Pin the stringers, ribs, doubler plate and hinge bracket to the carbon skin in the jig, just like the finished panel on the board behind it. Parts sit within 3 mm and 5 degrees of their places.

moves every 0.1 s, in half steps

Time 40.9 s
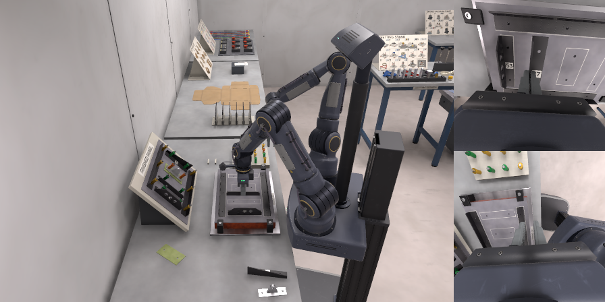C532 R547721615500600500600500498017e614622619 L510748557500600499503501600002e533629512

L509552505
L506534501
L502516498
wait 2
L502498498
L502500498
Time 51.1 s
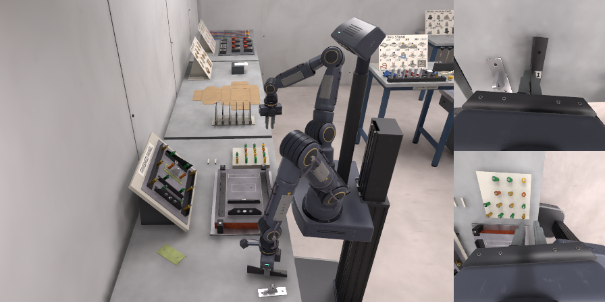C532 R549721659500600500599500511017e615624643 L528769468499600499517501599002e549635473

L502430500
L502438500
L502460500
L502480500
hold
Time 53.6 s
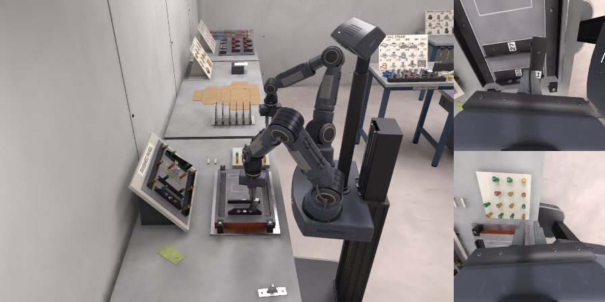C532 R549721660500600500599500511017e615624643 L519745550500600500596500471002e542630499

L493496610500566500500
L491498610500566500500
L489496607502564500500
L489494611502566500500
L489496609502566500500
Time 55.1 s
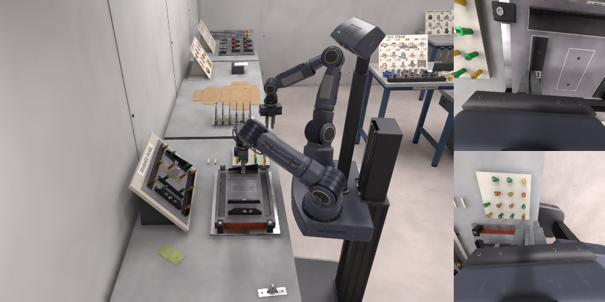C532 R549721660500600500599500511017e616624643 L512754614500600500498500400002e519662543

hold
hold
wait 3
L502508496
L502516496
L502518496
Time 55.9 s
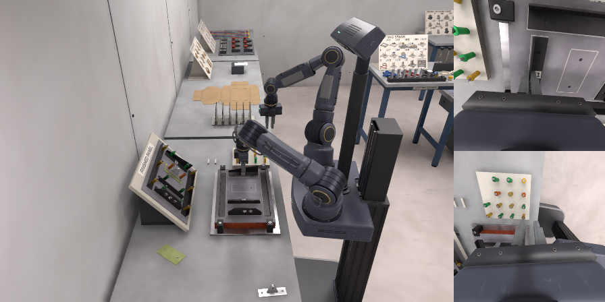C532 R549721660500600500599500511017e616624644 L512757614500600500498500400002e519663544

L502514498
L502510498
L502508498
hold
L502502498
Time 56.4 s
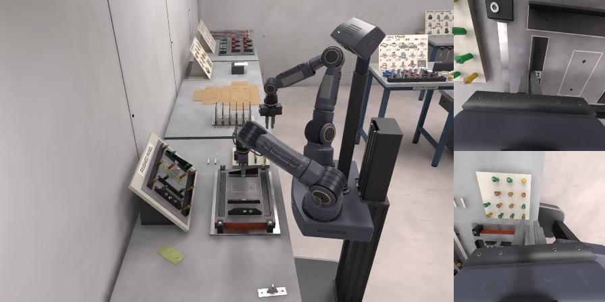C532 R549721660500600500599500511017e616624644 L512759614500600500498500400002e518664545

L502502498500500500500
hold
hold
L502502498500500500515
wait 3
L500498498
hold
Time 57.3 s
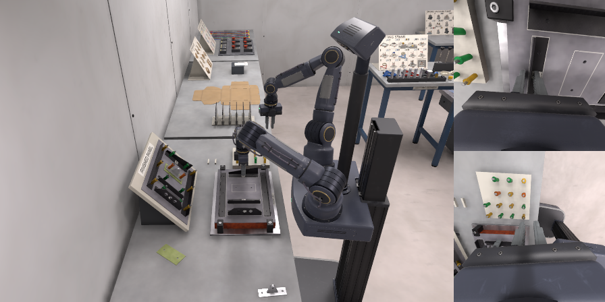C532 R549721660500600500599500511017e616624644 L512759614501600500498500400017e518665545

L500494498
L500482498
L500466496
L500450498
L500444496
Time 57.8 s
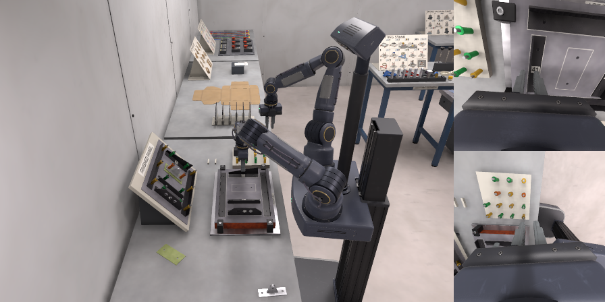C532 R549721660500600500599500511017e616624644 L512751614500600500498500400017e519661543

L500454486500494500500
L495470471500486500540
L486486444500472500540
L477494421500458500540
L473500404500452500540
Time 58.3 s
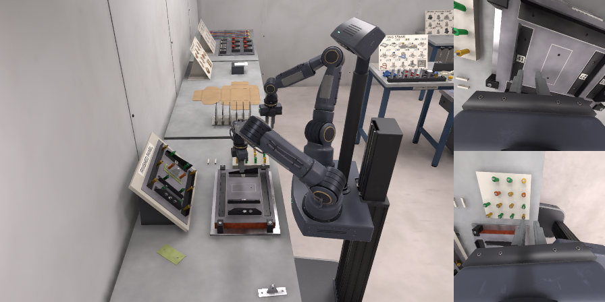C532 R549721660500600500599500511017e616624644 L508746600500600500522500402032e520654533

L470502392500448500540
L471500390500446500540
L471496388500444500500
L468496392500444500500
L464496395500444500500
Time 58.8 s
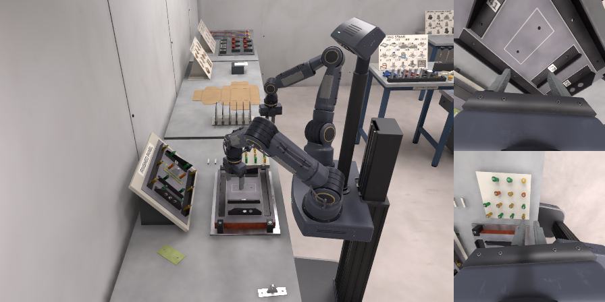C532 R550721660500600500599500511017e616624644 L500746572500600501567501425080e524644513

L456496398498444500500
L449496401500444500500
L443498403500444500500
L440498408500446500500
L434496412498444500500
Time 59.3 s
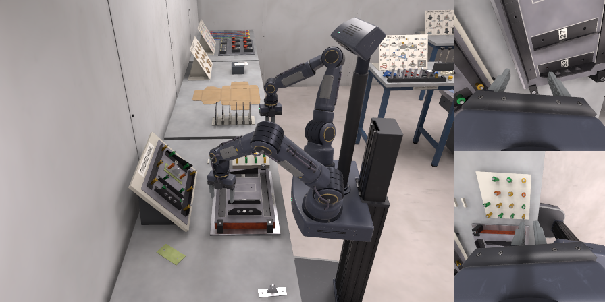C532 R549721660500600500599500511017e616624644 L485745546500600501595500469080e528641499

L431498417498446500500e492514469
L425500419500444500500
L422500424500446500500
L418500426500446500500
L418500426500446502500
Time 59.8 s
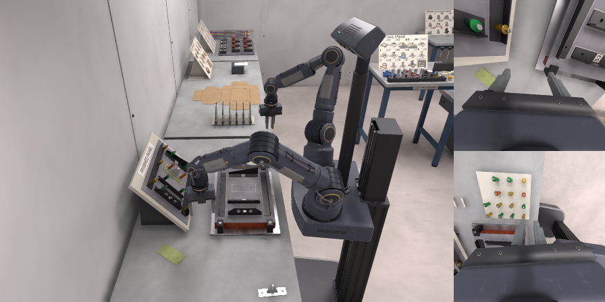C532 R549721660500600500599500511017e616624644 L464746525500600501598500520080e524647493

L418500424500446502500
L418496426500446500500
L420496428500448500500
L422502428498446502500
L431516436498452502500
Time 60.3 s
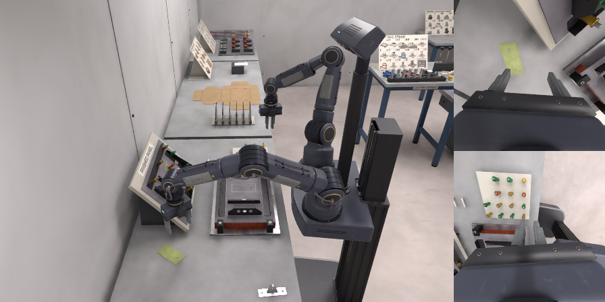C532 R549721660500600500599500511017e616624644 L443746505500600500576500564080e516659492

L442532443500460500500
L459552457500470500500
L475564473500480502500
L489556489
L498534496500498502500
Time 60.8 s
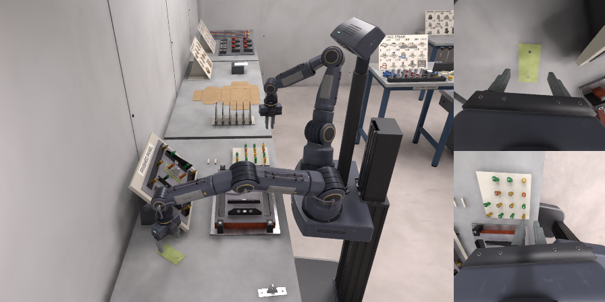C532 R549721660500600500599500511017e616624644 L434760497500600500562500579080e508675492

L502514500
L502504500
hold
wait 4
L502496502
hold
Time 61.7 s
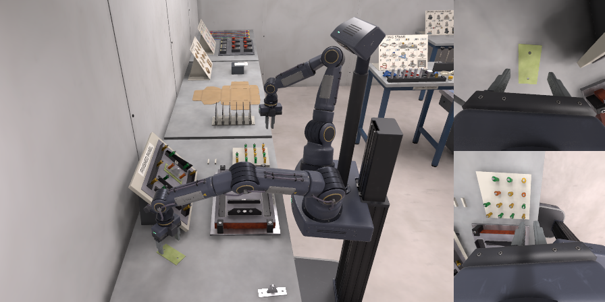C532 R549721660500600500599500511017e616624644 L434761497500600500562500578080e508676493

hold
hold
L502512498500498500486
L504528496500496500500
L504540496
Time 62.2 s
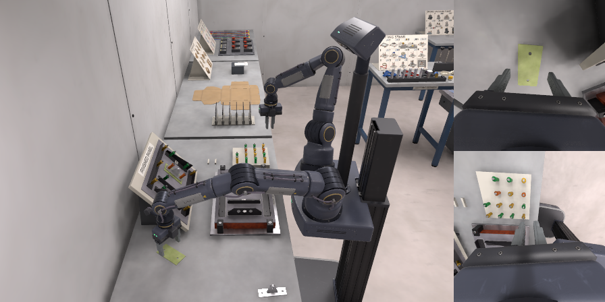C532 R549721660500600500599500511017e616624644 L434764497500600500561500579080e507677493

L504544498
L502536498
L502524498
L502514498
L502510498
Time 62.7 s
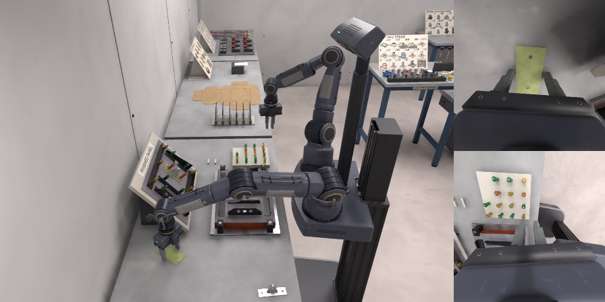C532 R549721660500600500599500511017e616624644 L435772497500600500561500580066e506682493

L500506498
hold
L502502500500500500475
hold
L502502500500500500500
hold
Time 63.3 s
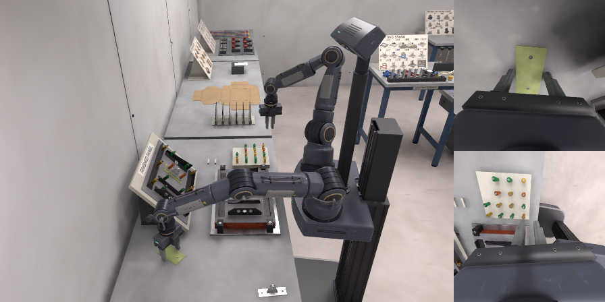C532 R549721660500600500599500511017e616624644 L435773497500600500560500580062e506683493

hold
hold
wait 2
L502494500
L502482500
L502462500
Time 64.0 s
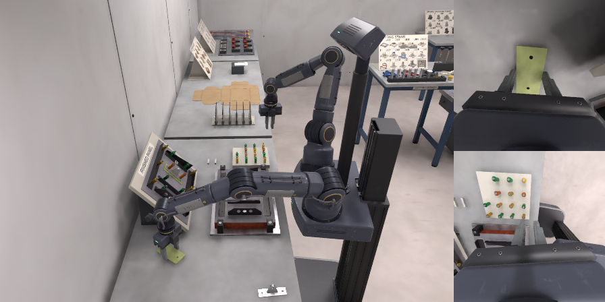C532 R549721660500600500599500511017e616624644 L435772497500600500560500580055e506682493

L502442498
L502440498
L502456500
L504476500
L502488500
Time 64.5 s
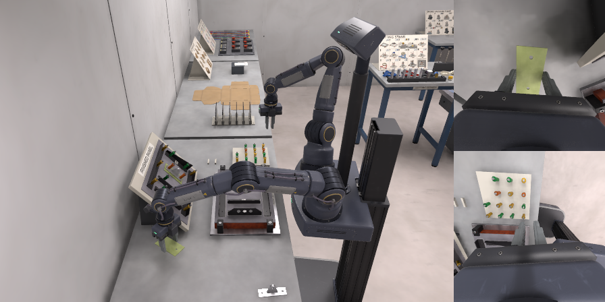C532 R549721660500600500599500511017e616624644 L435760497500600500560500580055e508675493

hold
hold
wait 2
L502482498
L506464503
L516442516500496500500
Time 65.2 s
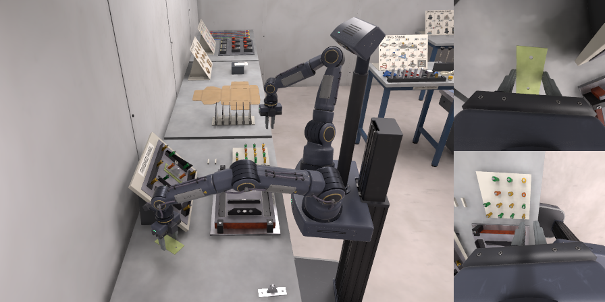C532 R549721660500600500599500511017e616624644 L435756497500600500560500580055e509673493

L529432532500494500500
L546442552500490500500
L561464568500486500500
L568482576500484500500
L571488579500484498500
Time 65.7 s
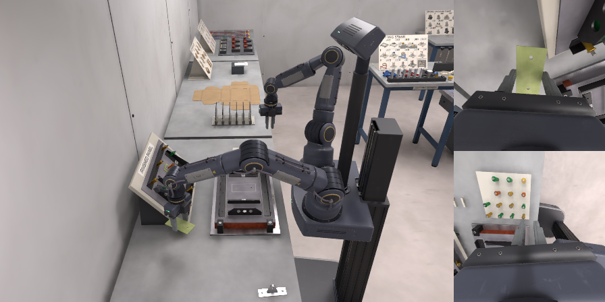C532 R549721660500600500599500511017e616624644 L447745512499600499552501586055e517654496

L573494579500484498500
L573494581500484500500e527462523
L573494583500484500500e527466525
L571492581502484500500e525468531
L571492581502484498500
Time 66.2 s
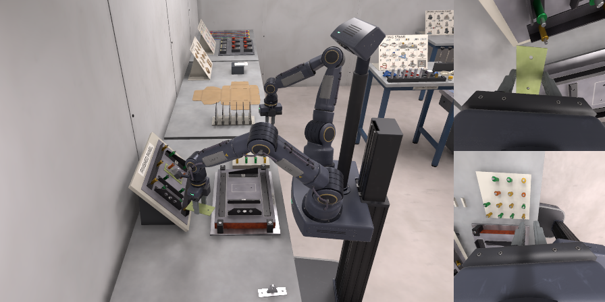C532 R549721660500600500599500511017e616625644 L466743534499600499538501592055e525643504

L571494579500484498500
L573496579500484500500
L575496579500484500500
L574494577500484500500
L573494579500484500500
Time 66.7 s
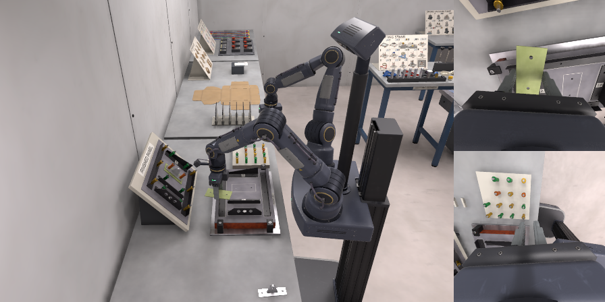C532 R549721660500600500599500511017e616624644 L485742556500600499524501597055e532637515

L575494579502482500500
L574494577502482500500
L574494575500484500500
L576496575500486498500
L565514566502486498500
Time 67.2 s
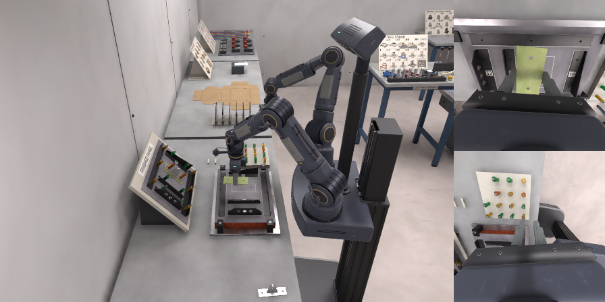C532 R550721660500600500599500511017e616624644 L504741577500600499508501600055e539633528

L552536554502488500500
L532552534
L518556518500498500500
L505546505
L500532500
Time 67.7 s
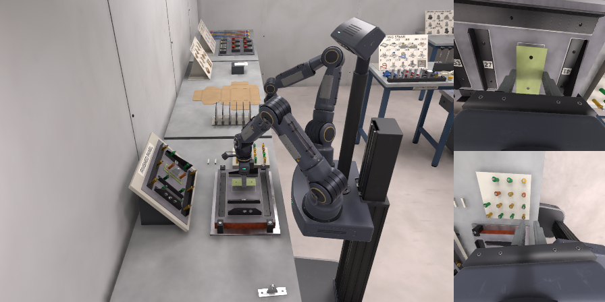C532 R549721660500600500599500511017e616624644 L512753586500600499503501600055e538638540

hold
L500504498
hold
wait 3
L500498496
hold
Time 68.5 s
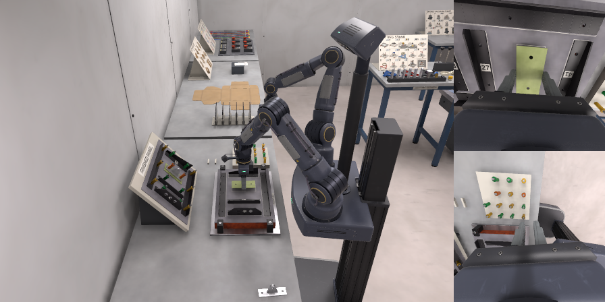C532 R549721660500600500599500511017e616624644 L512756586500600499503501600055e537639541

hold
hold
L502508496500498500500
L504516496
L504516496
L502512498
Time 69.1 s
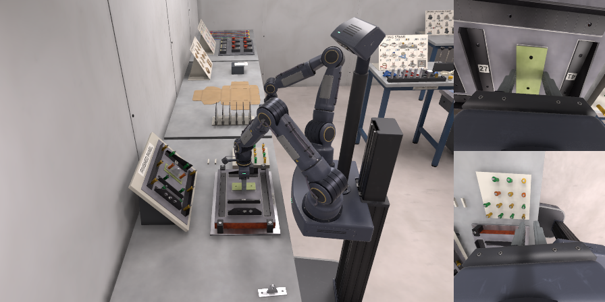C532 R549721660500600500599500511017e616624644 L512759586500600499502501600055e537640542

L502510498
L500508498
L500504498
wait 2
L502500498500500500514
L502500498500500500509
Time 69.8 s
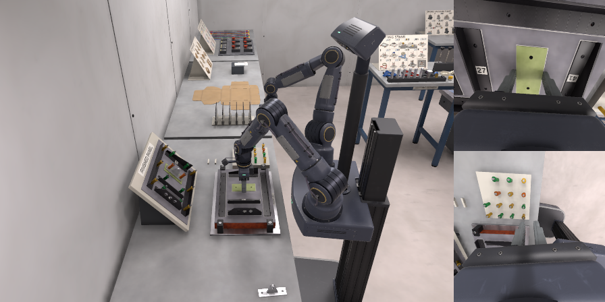C532 R549721660500600500599500511017e616624644 L512760586500600500502500600055e536641543

hold
hold
hold
hold
L500492496
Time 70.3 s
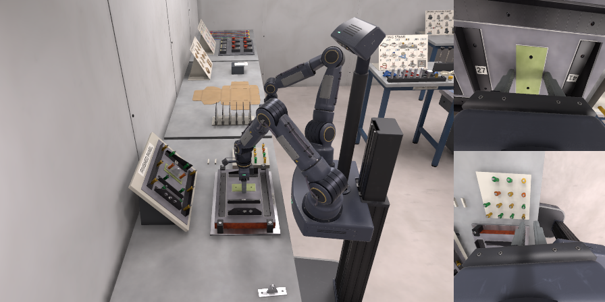C532 R550721660500600500599500511017e616624644 L512760586500600500502500600064e536641543

L502474498
L503452490
L507436477
L510440451500498500476
L511458423
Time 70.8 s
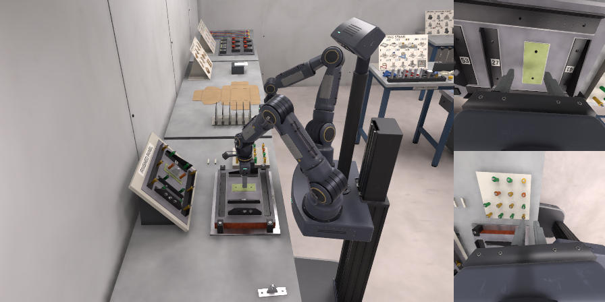C532 R550721660500600500599500511017e616624644 L513748581500600500501500600064e541634534

L514480401500498500500
L517492391500498500500
L517498389
L515496389500498500500
L515496389
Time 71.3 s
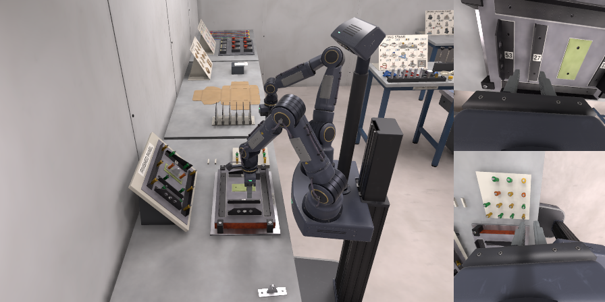C532 R549721660500600500599500511017e616624644 L517746554500600500500500600040e547626515

L515496391498498500500
L517500391498496500500
L517502389
L517502389500498500500
L513500391500498500500
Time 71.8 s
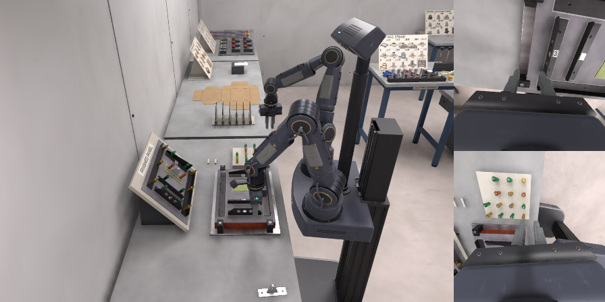C532 R549721660500600500599500511017e616624644 L521746525500600500498500600040e556623497

L513500387
L513502389498498500500
L515504391
L515504389498498500500
L515502391498496500500
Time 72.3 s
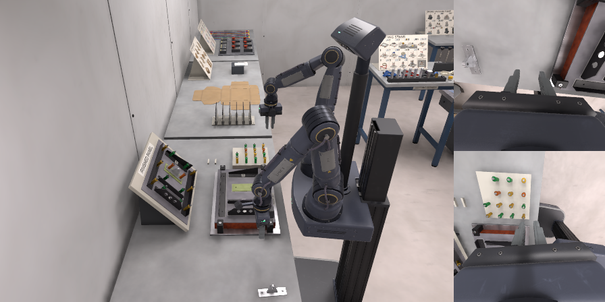C532 R549721660500600500599500511017e616624644 L524746498500600500496500600040e566623485

L517498391
L519498391
L519500389500498500500
L517504391
L515508393498498500500
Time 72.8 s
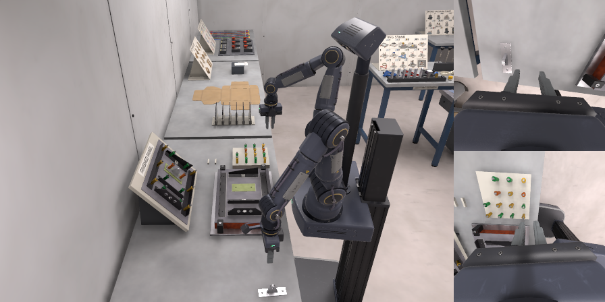C532 R550721660500600500599500511017e616624644 L529747469500600501494499600040e570624480

L511520407498498500500
L508536430
L503544458
L500538482
L500524496
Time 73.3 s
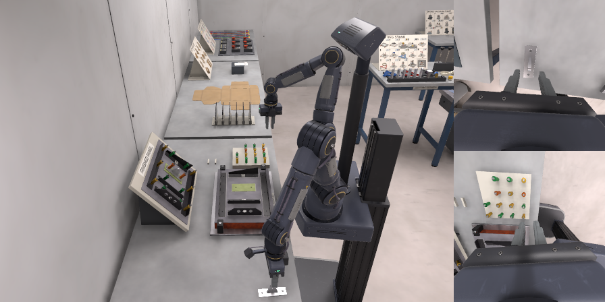C532 R549721659500600500599500511017e616624644 L531756450500600500493500600040e560629474

hold
L504502502
hold
hold
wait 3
L502498502
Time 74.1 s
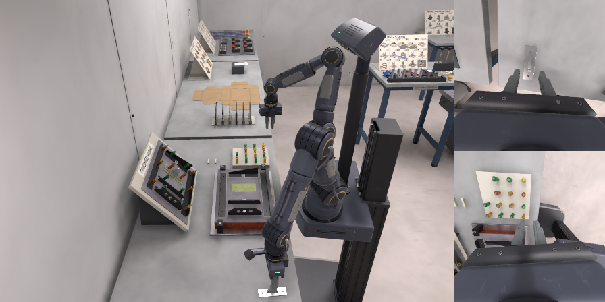C532 R549721659500600500599500511017e616624644 L531757451500600500493500600040e559630474

hold
hold
hold
L502510500500500500484
L502524500
L500536500
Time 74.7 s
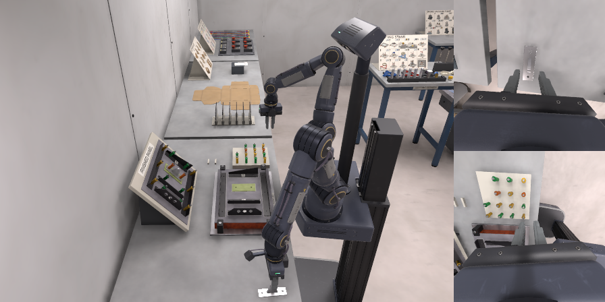C532 R550721660500600500599500511017e616624644 L531760451500600500493500600040e557631473

L500542500
L500540500
L502532500
L502522498
L502514498
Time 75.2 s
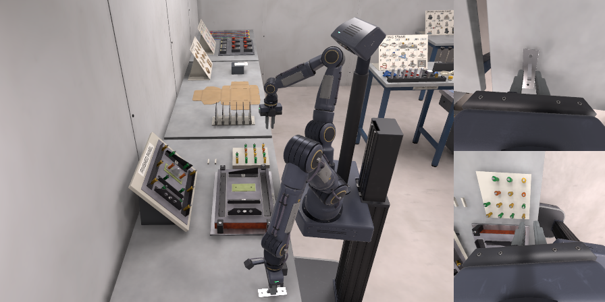C532 R549721659500600500599500511017e616624644 L531768451500600500492500600024e550637469

L502506500
L502502500
hold
L502498500500500502476
L502498500
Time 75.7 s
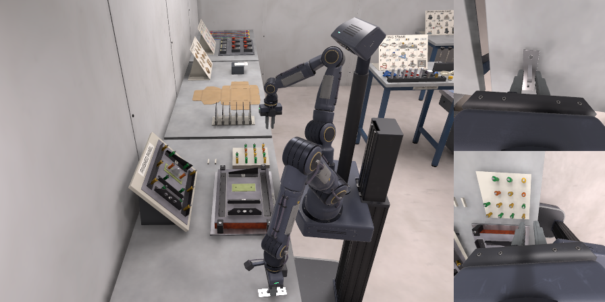C532 R549721659500600500599500511017e616624644 L531770451500600500493500600024e550638468

hold
hold
hold
hold
hold
hold
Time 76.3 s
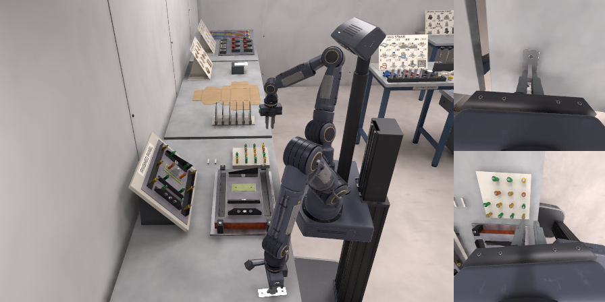C532 R549721659500600500599500511017e616624644 L531770451499600500493500600007e550638468

L502492500
L502478500
L502460500
L500442500
L500442500
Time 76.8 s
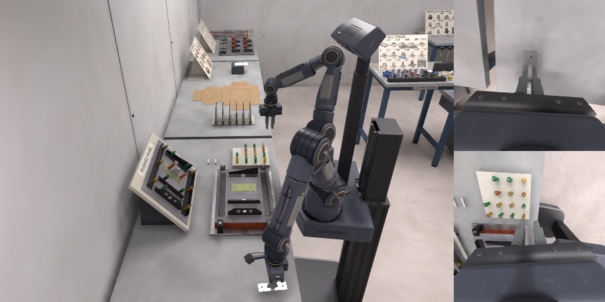C532 R549721659500600500599500511017e616624644 L531760451499600500493500600007e555633472

L504458500
L504474500
hold
hold
hold
hold
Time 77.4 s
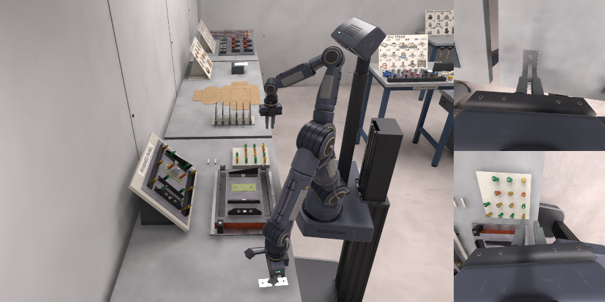C532 R549721659500600500599500511017e616624644 L531756451499600500493500600007e560629474

L498496518
L495492540
L494488568
L491484592500502500500
L489482609
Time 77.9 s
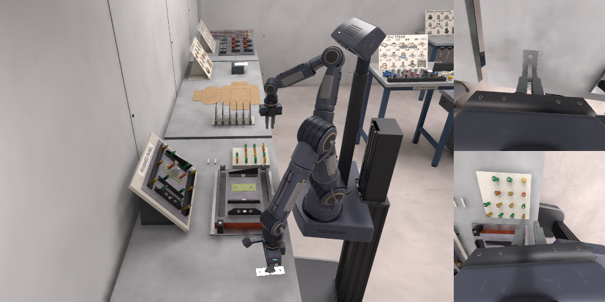C532 R549721659500600500599500511017e616624644 L529754464499600499493500600007e562626479

L489484613500502500500
L488484617500504500500
L488482617
L488482617502502498500
L487484613
